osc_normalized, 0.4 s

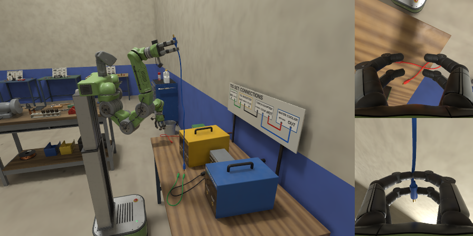R 479 -435 880, 84 -50 22, 50 86 3, 0, tips 18 -9 132, 18 5 131, -18 12 129, -18 -14 130. L 443 217 138, 0 1 -100, -34 94 0, 37, tips 19 26 131, 18 -27 130, -18 -26 131, -18 26 131. Base. Camera 240 -1480 877, 20 92 -35, 97 -22 -2

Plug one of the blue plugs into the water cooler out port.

[0.004, 0.000, -0.001, 0.000, 0.000, 0.000, 1.00, 0.000, 0.000, 0.000, 0.000, 0.000, 0.000, 0.000, 0.000, 0.000, 0.000, 0.000, 0.000, 0.002, -0.001, -0.001, 0.000, 0.000, 0.000, 0.42, 0.000, 0.000, 0.000, 0.000, 0.000, 0.000, 0.000, 0.000, 0.000, 0.000, 0.000, 0.000, 0.012, -0.101, 0.000]
